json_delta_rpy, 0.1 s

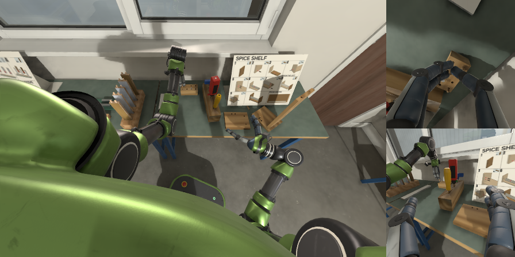R 473 -66 162, 62 78 -5, 79 -62 1, 126, tips 0 -75 145, 12 74 147, -12 74 147. L 669 360 95, -2 -11 -99, 71 70 -9, 0, tips 0 9 144, 12 -3 145, -12 -8 147. Base. Camera 93 26 709, 43 19 -88, 40 -92 0

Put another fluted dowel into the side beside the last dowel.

{"right": {"position": {"x": 0.6, "y": -4.2, "z": 8.5}}, "left": {"position": {"x": -8.4, "y": -5.6, "z": 6.0}, "rotation": {"roll": -0.3, "pitch": -0.6, "yaw": 0.5}}}
